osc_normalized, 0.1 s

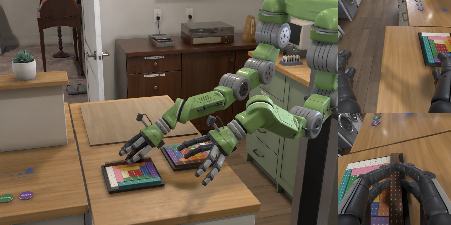R 777 115 945, 83 12 -54, 0 -97 -23, 0, tips 18 -3 146, 18 7 146, -18 17 146, -18 -15 146. L 633 399 1036, 82 0 -58, 0 -100 0, 126, tips 18 83 141, 18 -83 141, -18 -83 141, -18 83 141. Base. Camera 1002 1492 1641, -25 -90 -36, -96 27 0

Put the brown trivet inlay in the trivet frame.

[0.007, -0.001, 0.000, 0.000, 0.000, 0.000, 1.00, 0.000, 0.000, 0.000, 0.000, 0.000, 0.000, 0.000, 0.000, 0.000, 0.000, 0.000, 0.000, 0.000, 0.000, 0.000, 0.000, 0.000, 0.000, -1.00, 0.000, 0.000, 0.000, 0.000, 0.000, 0.000, 0.000, 0.000, 0.000, 0.000, 0.000, 0.000, 0.000, 0.000, 0.000]
